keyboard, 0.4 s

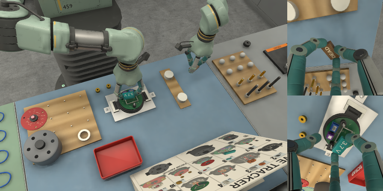R -7 643 402, 0 100 0, 33 0 -94, 52, tips 0 -39 146, 28 16 153, -26 14 152. L 255 640 538, 0 100 0, -70 1 72, 26, tips 0 6 146, 26 -12 148, -26 -12 148. Base. Camera 721, 7 86 51, 100 -8 0

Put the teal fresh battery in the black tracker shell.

R> d4 w1 q2 x15 L> x15
